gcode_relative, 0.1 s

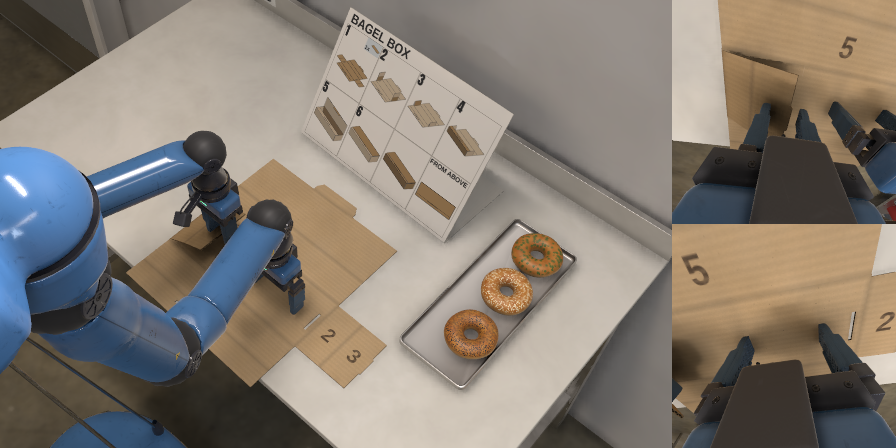R 477 -90 15, 0 0 -100, -1 -100 0, 94. L 480 60 67, 0 -3 -100, -1 -100 3, 39. Base. Camera -57 -720 1356, 44 39 -81, 67 -74 0

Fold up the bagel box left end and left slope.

T1 G91 G1 X0.0 Y0.0 Z0.0 A0.0 B0.0 C0.0 S94.0
T2 G91 G1 X-0.5 Y8.9 Z11.0 A-2.7 B-0.1 C0.1 S59.5
